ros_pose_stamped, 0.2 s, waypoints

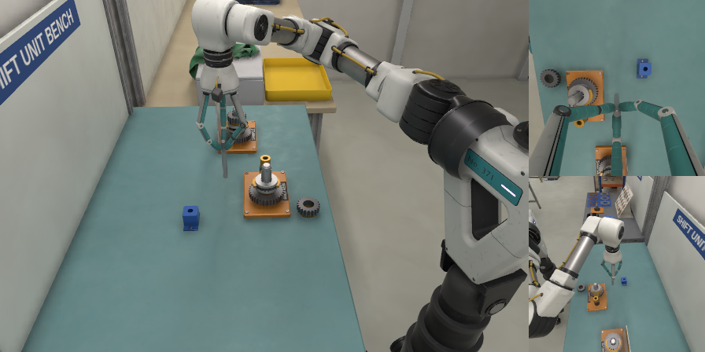R 430 -423 189, 1 0 -100, 70 -71 1, 7, tips 0 -10 198, 9 4 199, -9 5 199. Base. Camera 577 373 723, -24 -75 -62, -95 30 0
pose: {position: {x: 0.4297, y: -0.4230, z: 0.1894}, orientation: {x: 0.925, y: 0.379, z: 0.004, w: 0.004}}
gripper: {position: 0.0067}
thumb: {thumb_x: 0.0000, thumb_y: -0.0097, thumb_z: 0.1978}
index: {index_x: 0.0088, index_y: 0.0044, index_z: 0.1989}
middle: {middle_x: -0.0085, middle_y: 0.0046, middle_z: 0.1987}
base: {forward: 0.0000, left: 0.0000, turn_left: 0.000}

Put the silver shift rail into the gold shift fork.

pose: {position: {x: 0.3675, y: -0.4475, z: 0.2099}, orientation: {x: 0.926, y: 0.379, z: 0.001, w: 0.006}}
gripper: {position: 0.0000}
thumb: {thumb_x: 0.0000, thumb_y: -0.0003, thumb_z: 0.1944}
index: {index_x: -0.0082, index_y: -0.0047, index_z: 0.1918}
middle: {middle_x: 0.0083, middle_y: -0.0036, middle_z: 0.1917}
base: {forward: -0.0001, left: 0.0001, turn_left: 0.000}
